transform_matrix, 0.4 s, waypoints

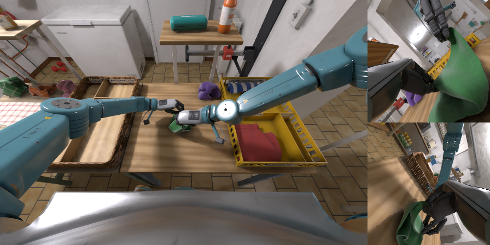R 415 5 127, 36 22 -91, 5 97 26, 0, tips 15 43 122, 20 55 125, 4 51 123. L 526 10 59, 8 -65 -76, -8 75 -65, 0, tips 15 -37 126, 22 -52 126, 5 -46 124. Base. Head 0 57. Camera 127 0 582, 54 0 -84, 0 -100 0
right matrix: -0.932 0.048 0.359 0.415 0.135 0.965 0.223 0.005 -0.336 0.257 -0.906 0.127; gripper: 0.000; thumb: 0.015 0.043 0.122; index: 0.020 0.055 0.125; middle: 0.004 0.051 0.123
left matrix: -0.994 -0.081 0.078 0.526 -0.113 0.753 -0.648 0.010 -0.006 -0.653 -0.758 0.059; gripper: 0.000; thumb: 0.015 -0.037 0.126; index: 0.022 -0.052 0.126; middle: 0.005 -0.046 0.124
base: 0.000 0.000 0.000
head: 0.001 1.000

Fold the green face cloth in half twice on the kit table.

right matrix: -0.931 0.052 0.360 0.417 0.140 0.965 0.222 0.003 -0.336 0.257 -0.906 0.126; thumb: 0.017 0.053 0.118; index: 0.020 0.048 0.122; middle: 0.005 0.050 0.123
left matrix: -0.992 -0.097 0.085 0.528 -0.129 0.754 -0.644 0.014 -0.002 -0.649 -0.761 0.059; thumb: 0.016 -0.054 0.120; index: 0.020 -0.040 0.121; middle: 0.005 -0.046 0.123
